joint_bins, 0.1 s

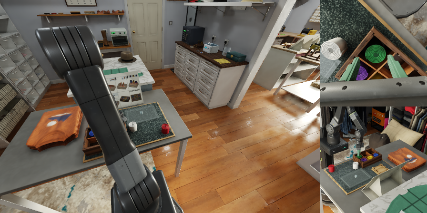R joints -18 33 105 0 42 -27, 460 58 118, 0 0 -100, -70 71 0, 60. Torso joints 472. Base. Camera -89 -27 728, 72 -25 -64, -33 -94 0

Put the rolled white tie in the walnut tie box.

134 129 124 128 132 121 159 128 128 128 128
